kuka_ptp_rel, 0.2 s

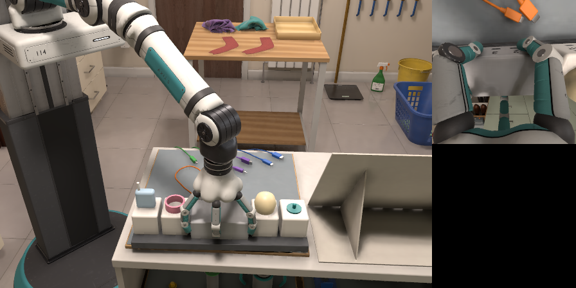R joints -4 80 42 0 59 14, 776 54 917, -2 0 -100, 98 -18 -2, 102, tips 0 -68 146, 57 -31 149, 49 60 146, -18 27 147, -67 -16 146. Torso joints 860. Base. Camera 1299 -415 1560, -63 56 -53, 67 75 0

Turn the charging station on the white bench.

PTP_REL {A1 0.00, A2 0.65, A3 -0.69, A4 0.01, A5 0.09, A6 -0.01}
GRIP(87.3)
